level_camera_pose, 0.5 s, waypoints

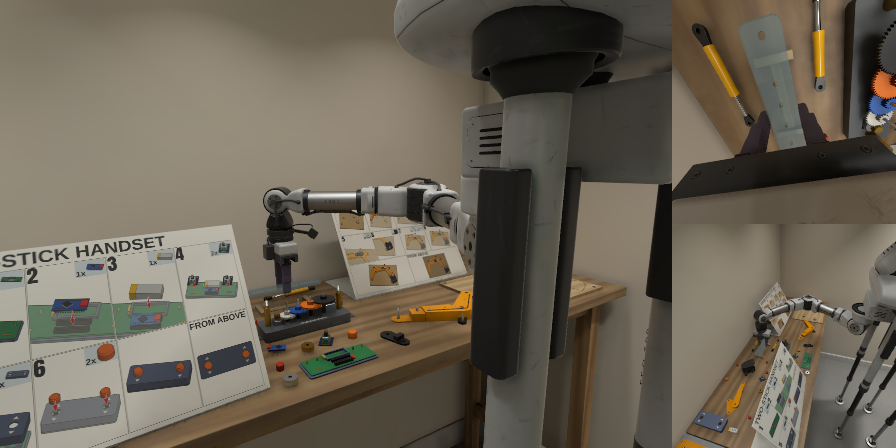R -148 318 941, 0 100 0, 47 0 -88, 39. Base. Camera 379, -1 17 99, 100 3 0
R463580485500600500547500412039 B500500500

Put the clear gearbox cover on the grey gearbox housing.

R464567483499600500591500460029
